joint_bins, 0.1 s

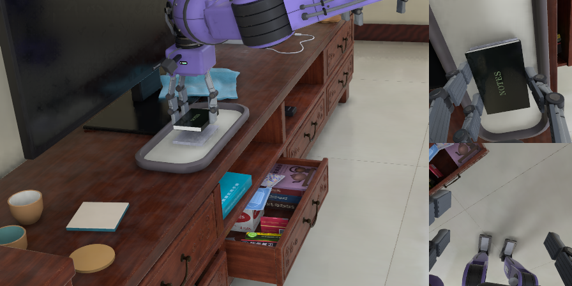R joints 116 38 -56 104 -102 108 -93, 582 81 489, 0 0 -100, 0 -100 0, 128. L joints 49 82 -6 77 77 -83 -43, 614 553 338, 0 1 -100, -71 -70 0, 69. Torso joints 80. Camera -757 1048 924, 85 -33 -41, -40 -92 -8

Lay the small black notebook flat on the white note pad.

128 128 128 128 128 128 128 255 129 126 127 127 127 129 127 120 128
